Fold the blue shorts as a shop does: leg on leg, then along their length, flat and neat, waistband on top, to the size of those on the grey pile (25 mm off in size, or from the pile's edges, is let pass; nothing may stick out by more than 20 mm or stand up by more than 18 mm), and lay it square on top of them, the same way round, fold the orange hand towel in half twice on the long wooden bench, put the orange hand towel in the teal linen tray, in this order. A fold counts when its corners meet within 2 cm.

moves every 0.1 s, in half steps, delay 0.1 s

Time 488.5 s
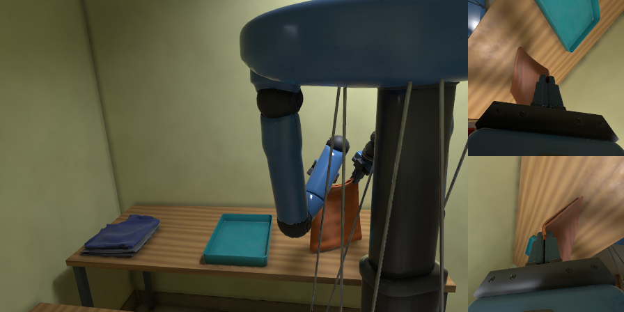C514 R621606541478586546534551421007e634598447 L575605521481586547465449579005e538598446

R498504506 L496504505500500500500
R497508510498500499500 L494508511498500499500
R493512515497500498500 L493512515497500500500
R490516520497500498500 L490516520496500499500
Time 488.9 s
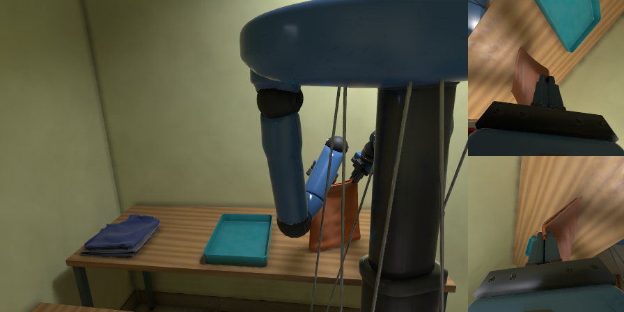C514 R620607542478586546534551421007e634598448 L574606522482586547465450579005e537598446

R490516523497502498500 L487516523497500498500
R490516523497502498500 L487516523497500498500
R489514524497500498500 L490516523496500499500
R489514524495500496500 L490514523496500499500
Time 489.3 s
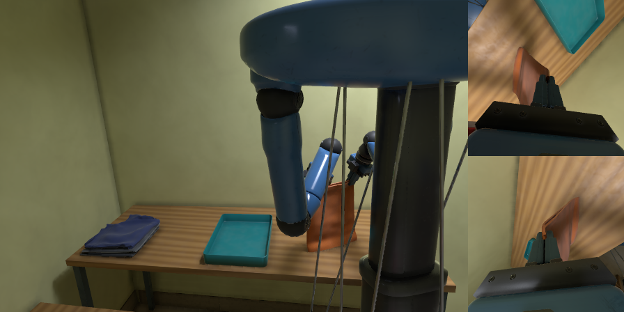C514 R618611547480588543534547419007e634599453 L572610527483588544464453581005e537597448

R489514524494500498500 L489514524494500498500
R489514524496500499500 L489512524
R489512524497500498500 L490512525497500498500
R489512524497500498500 L489510524495500496500
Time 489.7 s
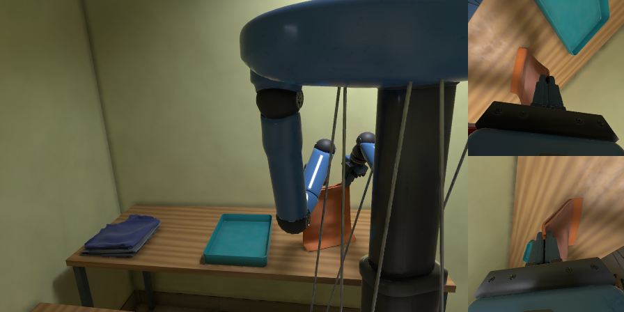C514 R615614553481590539535543417007e634598459 L569613533484590540464457582005e538597451

R489510527496500499500 L487510523496500499500
R489508527496500499500 L489510524497500500500
R490506525 L489510527498500499500
R490508525498500499500 L487510526497500498500
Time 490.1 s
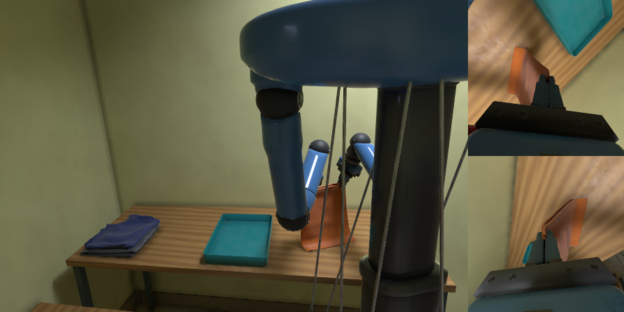C514 R613617559483592536536540416007e633598466 L567616538485591538463459584005e539596454

R487508526498500499500 L486508524
R489506524498500499500 L487506523498500499500
R491506521498500499500 L490504520498500499500
R493504515498500499500 L492502514
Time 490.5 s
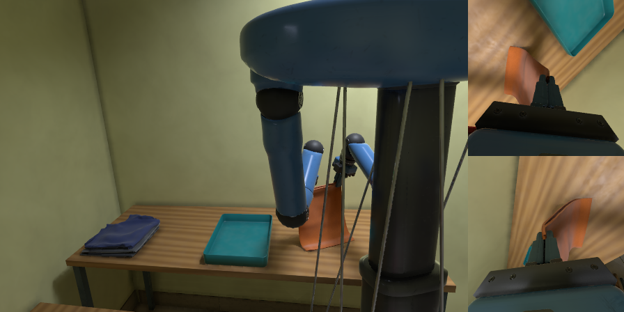C514 R611619564483592535536539415007e632597472 L564618544486592536463461584005e539596457

R495502509 L495500509
hold
hold
hold
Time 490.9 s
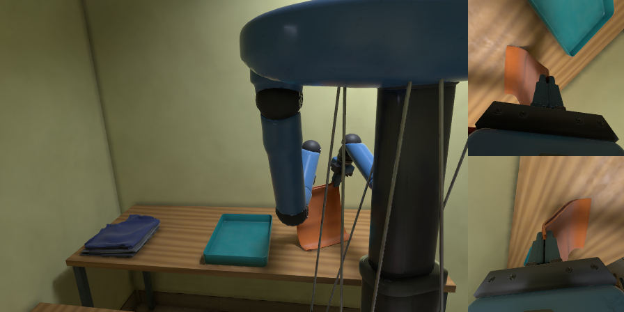C514 R609620567484593534536538415007e631597474 L563619547486592536462462584005e539595459

hold
hold
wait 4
R502498497 L501500498
R502498494 L502500494497500500500
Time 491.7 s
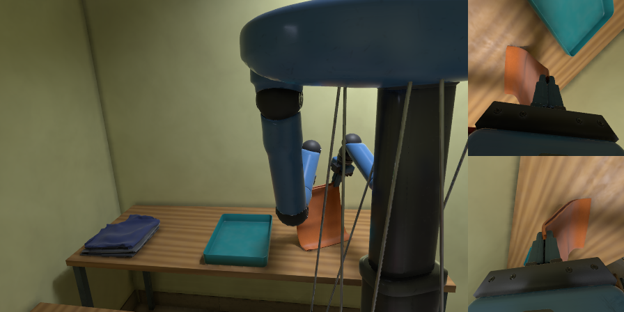C514 R609620567484592534536538415007e631597474 L563619546486592536462462584005e539595459

R503500490 L505500491
R505500487 L505498487
R508500481 L506500482
R509500479 L509500479
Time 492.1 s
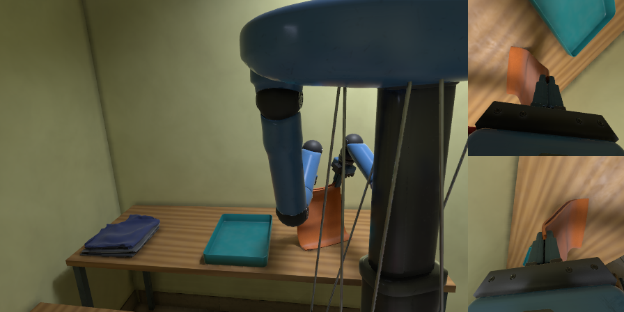C514 R610619564484592534536538415007e632597472 L564619544486593535463462585005e539595458

R509498479 L512500479
R509498479498500499500 L510500480
R508500481 L508500483498500499500
R507500485 L508500486
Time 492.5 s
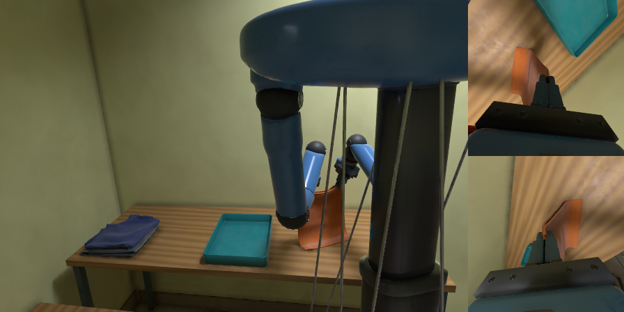C514 R612619560484593534537538415007e632598468 L566619540486593535463462585005e539596456

R504498488 L506500489
L503500492
R500500497
hold
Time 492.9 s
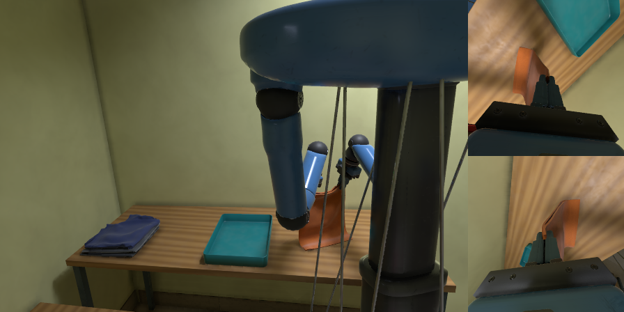C514 R613619558484593534537538415007e633598466 L567619538487593535462463585005e538596454

hold
L500500500
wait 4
L500500500
R500496500 L500498500
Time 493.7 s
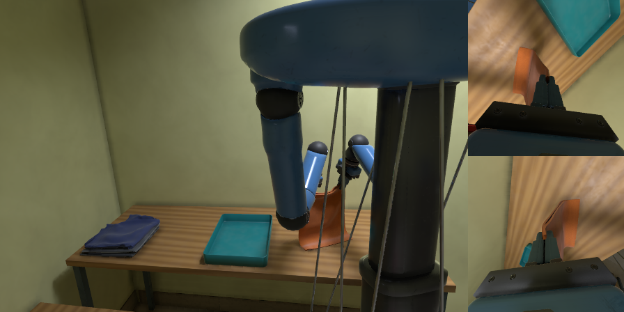C514 R613619558484593534537537415007e633598466 L567619538487593535462463585005e538596454

R500494503 L500494500
R499488504502500501500 L499488502502500501500
R498480506505500504500 L496480505505498504500
R498472509506500505500 L495472506508498503500
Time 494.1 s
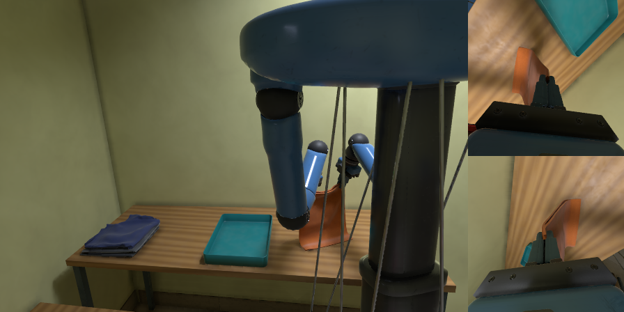C514 R613618558484592534537538415007e633598466 L567618538486593535462462585005e539596455

R495466513509500505500 L494468511510500503500
R492464519511500506500 L494468518510500503500
R490468525509500505500 L490468525511500506500
R489474530509500505500 L487472530509500505500
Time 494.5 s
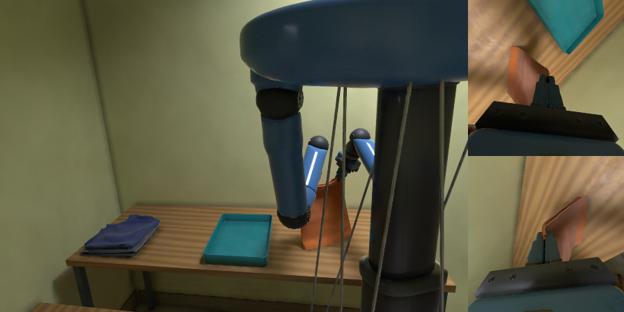C514 R611610562480589541535546418007e633598468 L566610541483589542463455581005e539596456

R487480533508500503500 L486480534508500503500
R486484534506500502500 L486484534508500503500
R484484536506500502500 L484486533506500502500
R484488533508500503500 L482488532506500502500
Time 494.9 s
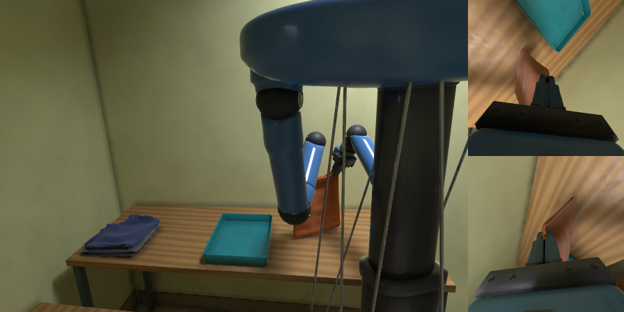C514 R609606568478587545534550420007e632597474 L563606548481587546464450579005e541595460

R484490533508500503500 L484492533508500503500
R486494534506500502500 L486494534
R484496536504500501500 L486496534505500504500
R483500535504500501500 L483498535
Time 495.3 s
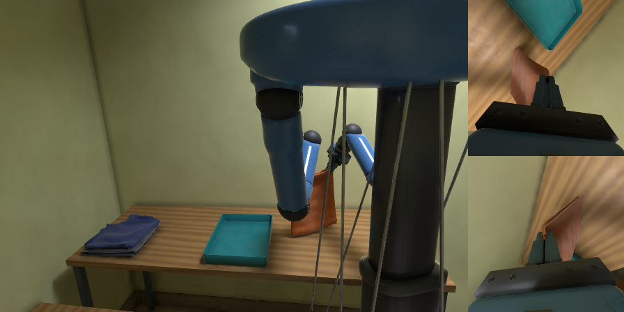C514 R605605577476584549533554423007e630595479 L559605557480584550465446577005e541594463

R483500535504500501500 L484498536504500501500
R483500535503500502500 L483498535504500501500
R484498536503500502500 L484500536504500501500
R486496534506500502500 L486498534504500501500
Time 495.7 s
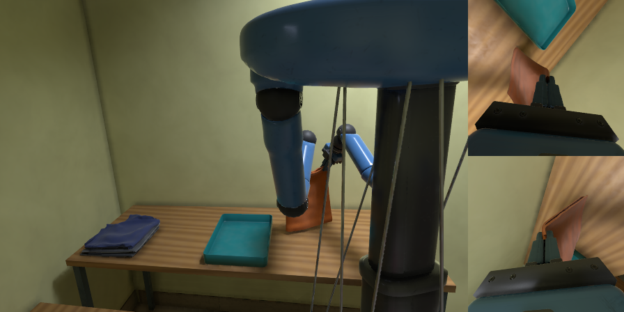C514 R601605585475583550532556424007e629594485 L555605565479583552466444576005e541592467

R488498529 L488498529504500501500
R490500523 L490500523
R492498517502500501500 L493500515502500501500
R495498509 L497500508502500501500
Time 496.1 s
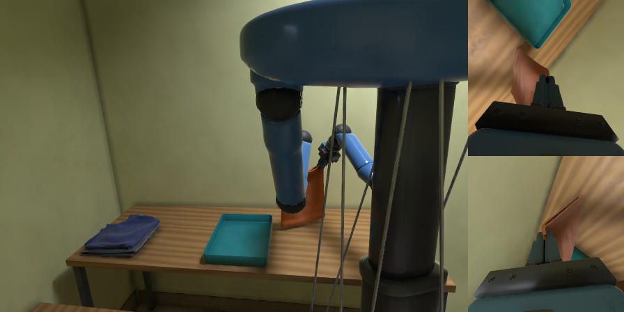C514 R599605591475582552532558425007e628592490 L553605571478582553466442574005e541591471

L498498503
hold
L501498498
hold
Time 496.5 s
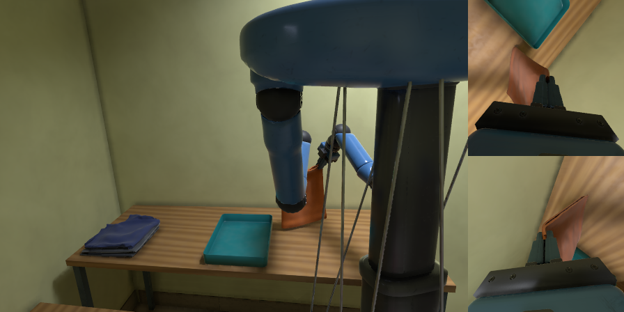C514 R598605592474581552532558425007e627591491 L552605572478581554466442574005e541591472

hold
hold
hold
hold
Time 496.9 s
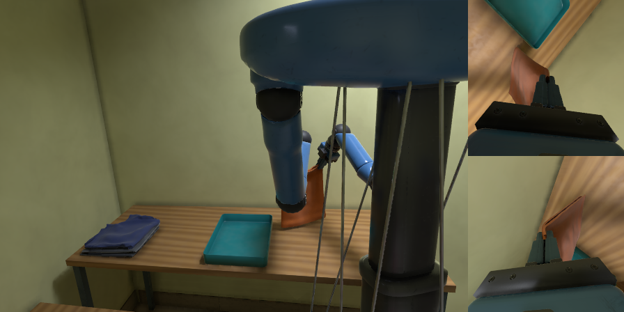C514 R598605592474581552532558425007e627591491 L553605572478581554466442574005e541591472

hold
hold
hold
hold
